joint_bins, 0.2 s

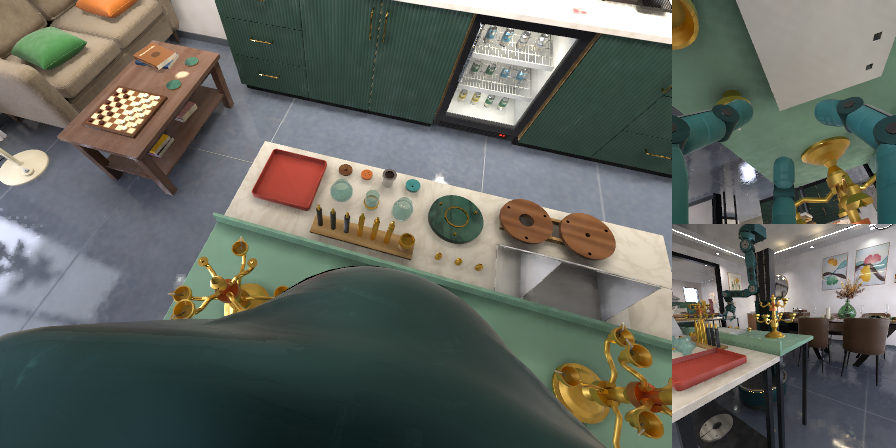R joints 62 -11 102 -16 -103 -12, 176 -271 878, 13 -47 -87, 66 -62 43, 55, tips 0 -36 152, 31 18 153, -31 18 153. Torso joints 844. Base. Camera 91 18 1719, 44 13 -89, 28 -96 0

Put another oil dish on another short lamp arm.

138 135 119 113 133 93 95 128 128 128 128 128 128 128 128 128 128 128 128 128
